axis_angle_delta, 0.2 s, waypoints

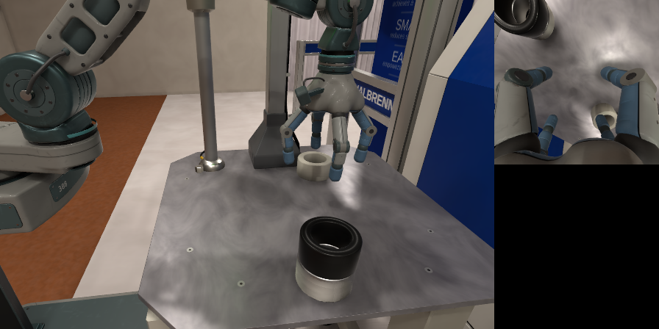R 693 -68 135, 0 -1 -100, 9 100 -1, 118, tips 0 -69 157, 69 0 158, 0 69 157, -69 0 157. Camera 477 -564 380, 11 88 -45, 99 -13 -1

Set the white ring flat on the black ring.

position: 1.2 4.3 -0.5; rotation: 0.24 0.03 -0.97 2.1; gripper: 11.8; thumb: 0.0 -0.1 0.0; index: 0.1 0.0 0.0; middle: 0.0 0.1 0.0; ring: -0.1 0.0 0.0
